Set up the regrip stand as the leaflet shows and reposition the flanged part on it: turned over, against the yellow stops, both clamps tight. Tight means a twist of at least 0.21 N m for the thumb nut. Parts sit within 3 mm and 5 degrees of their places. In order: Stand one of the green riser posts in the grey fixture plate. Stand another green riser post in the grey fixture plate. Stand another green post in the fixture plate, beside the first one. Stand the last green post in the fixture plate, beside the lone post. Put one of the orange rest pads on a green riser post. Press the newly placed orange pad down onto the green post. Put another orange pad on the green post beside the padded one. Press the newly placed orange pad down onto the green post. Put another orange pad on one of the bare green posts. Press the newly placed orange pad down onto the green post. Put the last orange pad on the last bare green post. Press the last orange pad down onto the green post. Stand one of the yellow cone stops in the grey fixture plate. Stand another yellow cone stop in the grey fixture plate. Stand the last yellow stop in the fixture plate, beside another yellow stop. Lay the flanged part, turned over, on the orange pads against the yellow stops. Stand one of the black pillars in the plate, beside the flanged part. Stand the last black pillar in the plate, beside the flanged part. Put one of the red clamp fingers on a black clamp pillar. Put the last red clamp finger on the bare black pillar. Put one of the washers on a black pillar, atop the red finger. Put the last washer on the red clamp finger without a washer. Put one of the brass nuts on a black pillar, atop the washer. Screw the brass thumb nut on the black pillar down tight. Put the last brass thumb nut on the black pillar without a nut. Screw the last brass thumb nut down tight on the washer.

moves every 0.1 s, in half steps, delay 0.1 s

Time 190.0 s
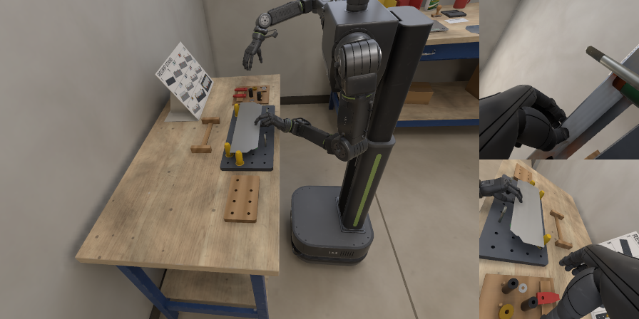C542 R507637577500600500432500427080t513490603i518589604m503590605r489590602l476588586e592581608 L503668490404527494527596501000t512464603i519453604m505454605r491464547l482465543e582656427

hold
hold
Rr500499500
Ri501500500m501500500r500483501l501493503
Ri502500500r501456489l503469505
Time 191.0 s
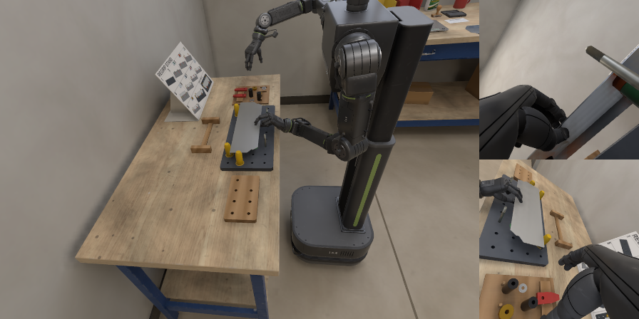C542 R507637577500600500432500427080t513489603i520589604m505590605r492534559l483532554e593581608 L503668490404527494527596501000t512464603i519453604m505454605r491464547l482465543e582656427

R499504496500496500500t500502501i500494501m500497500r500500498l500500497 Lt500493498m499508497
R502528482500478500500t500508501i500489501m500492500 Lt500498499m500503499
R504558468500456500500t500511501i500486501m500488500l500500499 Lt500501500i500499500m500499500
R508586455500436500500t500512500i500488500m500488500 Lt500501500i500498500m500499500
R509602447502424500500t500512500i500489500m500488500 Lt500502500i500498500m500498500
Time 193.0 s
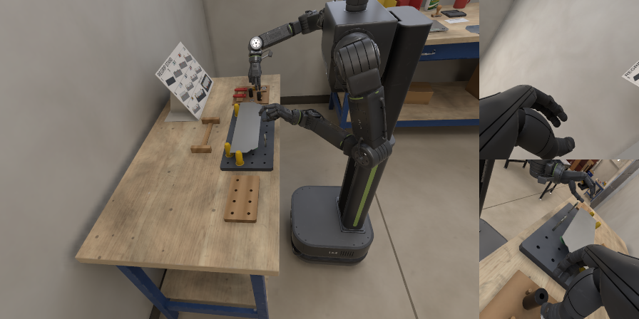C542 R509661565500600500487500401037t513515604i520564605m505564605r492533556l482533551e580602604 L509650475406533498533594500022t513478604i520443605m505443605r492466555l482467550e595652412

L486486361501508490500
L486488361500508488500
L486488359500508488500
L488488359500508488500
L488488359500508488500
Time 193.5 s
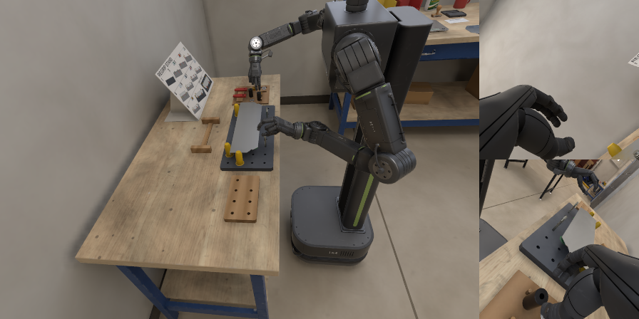C542 R509661565500600500487500401037t513515604i520564605m505564605r492533556l482533551e580602604 L506647447409541504541591497022t513478604i520443605m505443605r492466555l482467550e596639384

L486488361500508488500
L486488363499508490500
L486488377499506490500
L487488395499506492500
L491492432
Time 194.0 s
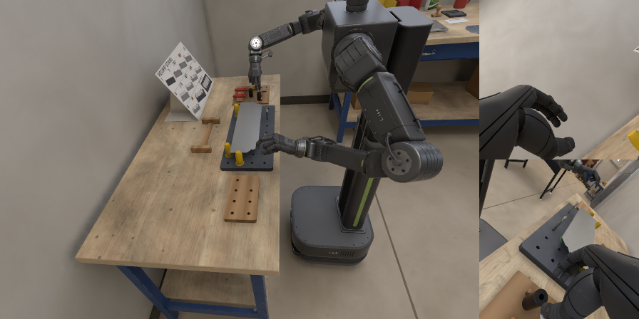C542 R509661565500600500487500401037t513515604i520564605m505564605r492533556l482533551e580602604 L504646420413549510548587494022t513478604i520443605m505443605r492466555l482467550e588611358

L494494465500500498500
hold
hold
hold
L502500498
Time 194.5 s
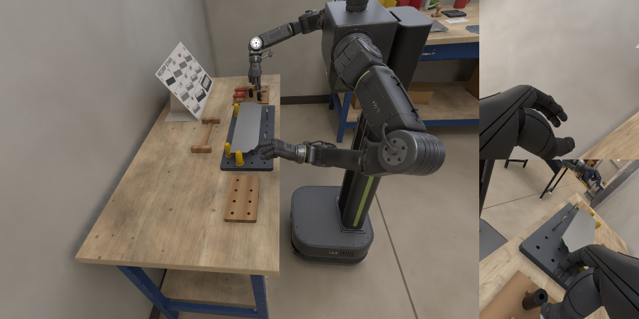C542 R509661565500600500487500401037t513515604i520564605m505564605r492533556l482533551e580602604 L502645414414550511550587493022t513478604i520443605m505443605r492466555l482467550e581599353

hold
L502500498
R502500502
hold
hold
hold
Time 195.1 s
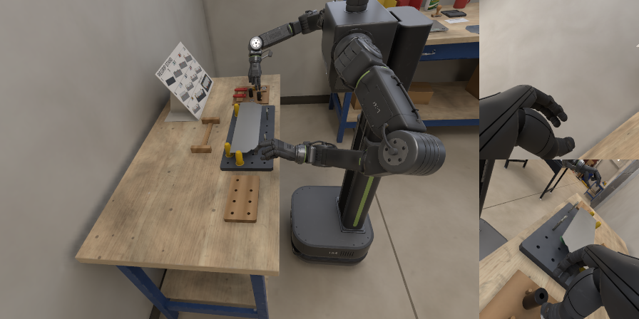C542 R509661565500600500487500401037t513515604i520564605m505564605r492533556l482533551e580602604 L502645413414550511550587494022t513478604i520443605m505443605r492466555l482467550e581600353

R502522500
R502546500
R502558502
R502552500
R504534501
hold
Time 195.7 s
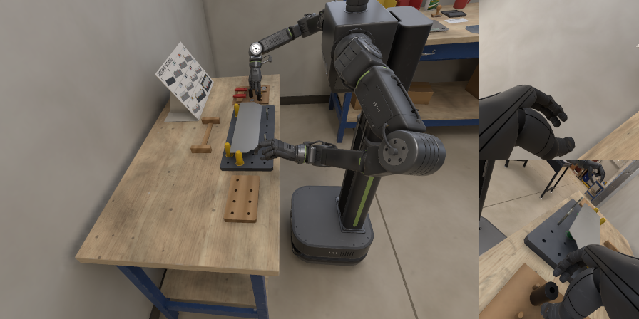C542 R509669565500600500487500401037t513515604i520564605m505564605r492533556l482533551e579606603 L502645413414550511550587494022t513478604i520443605m505443605r492466555l482467550e581600353

R502506500
hold
hold
hold
Rt500505500i500496500m500496500
hold
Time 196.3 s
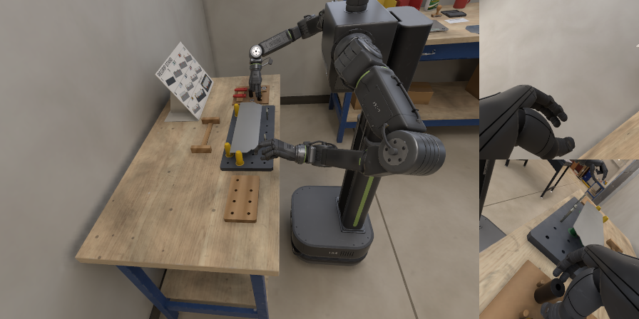C542 R509671565500600500487500401037t513515604i520564605m505564605r492533556l482533551e579607603 L502645413414550511550587494022t513478604i520443605m505443605r492466555l482467550e581600353

Ri500496500m500496500
Rt500504500i500496500m500496500
Ri500496500m500496500
Rt500503500i500496500m500496500
Rt500503500i500496500m500496500
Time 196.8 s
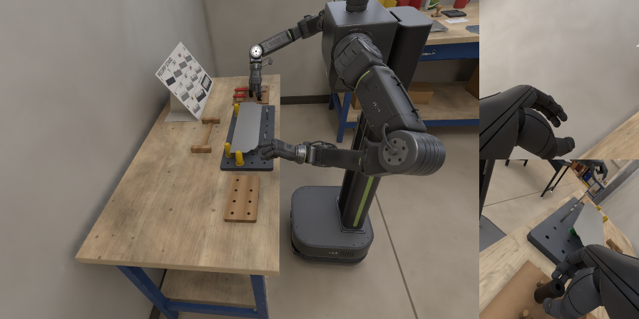C542 R509671565500600500487500401024t513521604i520558605m505558605r492533556l482533551e579607603 L502645413414550511550587494022t513478604i520443605m505443605r492466555l482467550e581600353

Rt500503500i500496500m500496500
Rt500503500i500496500m500496500
Rt500501500i500499500m499500500
Rt500505499i500498499m500499499r500500499l500500499
Rt501510497i499496498m500497498r500500497l501500498
R502486498t501511497m500495498
R502460498t501511497i499494499l501500498
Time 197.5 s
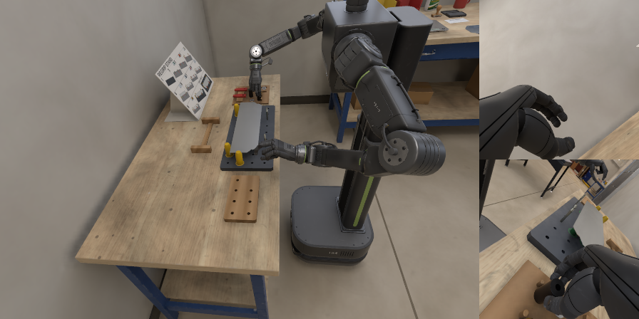C542 R509671565500600500487500401018t513524604i520555605m505554605r492533555l482533550e579607603 L502645413414550511550587494022t513478604i520443605m505443605r492466555l482467550e581600353

R502436496m500495499r500500498l501500498
R503422490r500500498
R501420474r500500498l500500498
R502426450
R502438424m500495498r500500498l500500498
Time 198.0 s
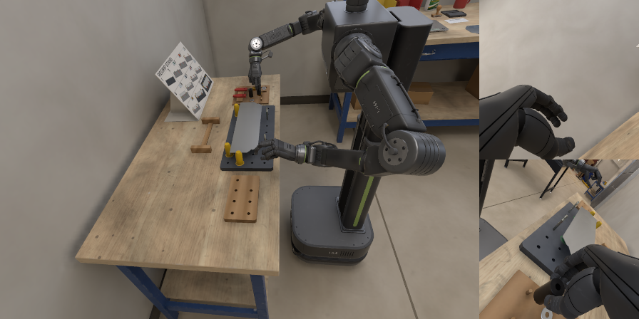C542 R509660564500600500487500401017t513524604i520554605m505554605r492533551l483533547e580602604 L503645413414550511550587494022t513478604i520443605m505443605r492466555l482467550e581600353

R502456395e471510492
R502470377r500500498l500501498
R501480365
R502482363
R502484361r500501499l500501499
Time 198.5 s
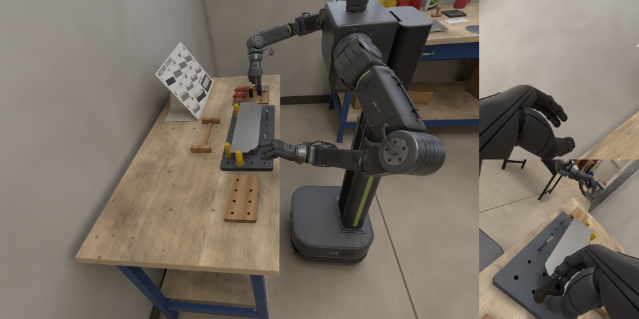C542 R509651544500600501487501401017t513524604i520554605m505554605r492533549l482534544e574605602 L502645413414550511550587494022t513478604i520443605m505443605r492466555l482467550e581600353

R502484361
R504484361
R504484361e415536441
R502482361r500501499e410522436
R502484363e407516427
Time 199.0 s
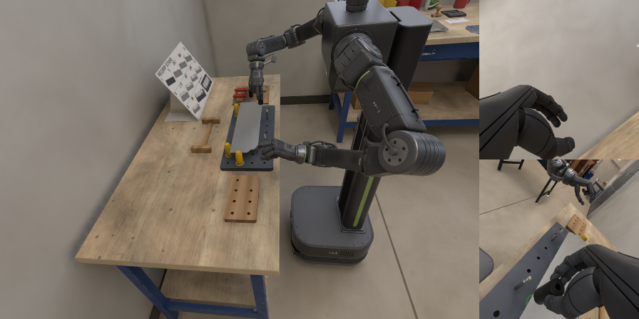C542 R509649515500600501487501401017t513524604i520554605m505554605r492534548l482535543e559615592 L502645413414550511550587494022t513478604i520443605m505443605r492466555l482467550e581600353

R502484363e403506423
R504484363e406506413
R504484363t500510497r499501500e407496407
R504484363e412488402
R504486363e421490393
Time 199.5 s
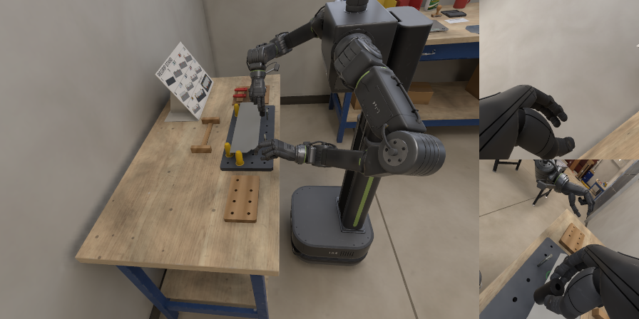C542 R509646487500600501487501401017t513524604i520554605m505554605r492535547l482535543e539617576 L502645413414550511550587494022t513478604i520443605m505443605r492466555l482467550e581600353

R504500379
R504526410
R503538446
R501530476
R501516492
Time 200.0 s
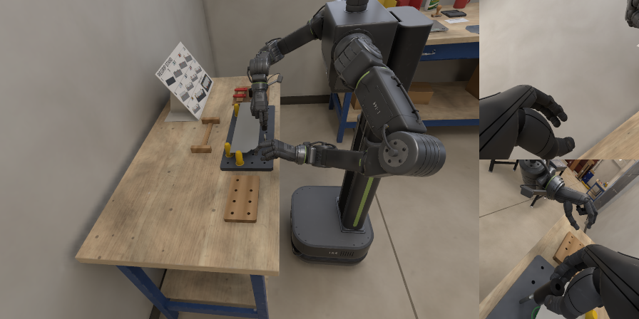C542 R509648464500600501487501401017t513524604i520554605m505554605r491536547l482535543e528618558 L502645413414550511550587494022t513478604i520443605m505443605r492466555l482467550e582600353

hold
hold
hold
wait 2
R503498504
R503498506
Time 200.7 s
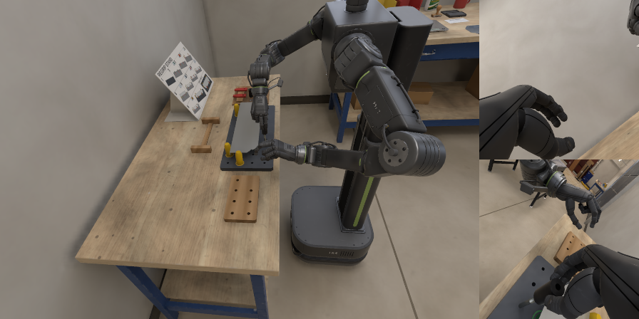C542 R509650463500600500487500401017t513524604i520554605m505554605r491536547l482535543e528619557 L502645413414550511550587494022t513478604i520443605m505443605r492466555l482467550e582600353

hold
hold
hold
R504502502496500499500
R503506504492500501500
